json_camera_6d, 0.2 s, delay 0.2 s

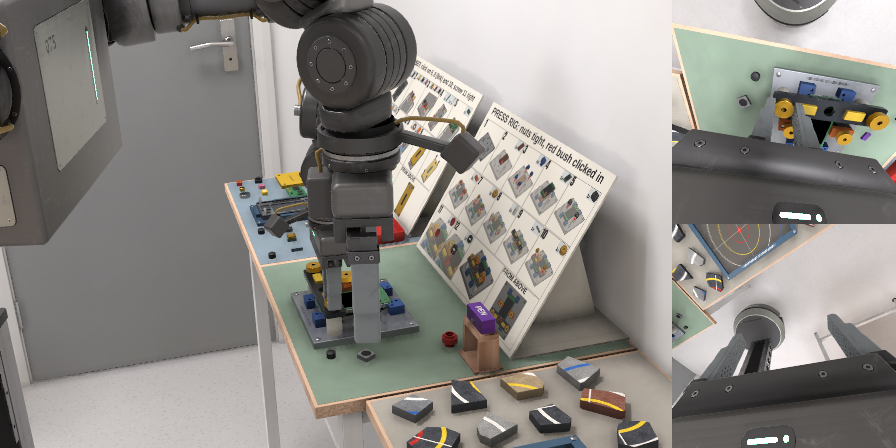R 27 60 778, 5 92 39, -2 39 -92, 110. L -5 110 1355, 3 92 38, -18 -37 91, 24. Base. Camera 699, -5 -92 -39
{"right": {"position": [0.027, 0.060, 0.778], "rotation": [0.999, -0.035, -0.040, -0.023, 0.388, -0.921], "gripper": 0.110}, "left": {"position": [-0.005, 0.110, 1.355], "rotation": [-0.983, 0.095, -0.155, -0.179, -0.370, 0.911], "gripper": 0.024}, "base": [0.000, 0.000, 0.000]}

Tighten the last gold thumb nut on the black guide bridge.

{"right": {"position": [0.026, 0.060, 0.777], "rotation": [0.998, -0.037, -0.041, -0.023, 0.389, -0.921], "gripper": 0.110}, "left": {"position": [-0.005, 0.110, 1.355], "rotation": [-0.983, 0.095, -0.155, -0.179, -0.370, 0.911], "gripper": 0.000}, "base": [0.000, 0.000, 0.000]}
